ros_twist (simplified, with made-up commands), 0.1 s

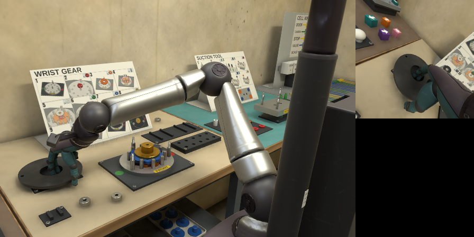R 518 307 874, 4 1 -100, 97 23 4, 70, tips 15 4 125, 24 89 126, 6 89 125, -10 40 66, -22 39 59. Base. Camera -242 604 1338, 68 -65 -34, -68 -73 5

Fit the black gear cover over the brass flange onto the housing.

twist: {linear: {x: 0.000, y: 0.000, z: 0.000}, angular: {x: 0.00, y: 0.00, z: 0.00}}
gripper: {position: 0.068}
thumb: {thumb_x: -0.001, thumb_y: 0.018, thumb_z: 0.000}
index: {index_x: 0.000, index_y: -0.020, index_z: 0.000}
middle: {middle_x: 0.000, middle_y: -0.027, middle_z: 0.002}
ring: {ring_x: 0.000, ring_y: 0.000, ring_z: 0.000}
little: {little_x: 0.000, little_y: 0.000, little_z: 0.000}
cmd_vel: {linear: {x: 0.000, y: 0.000}, angular: {z: 0.00}}
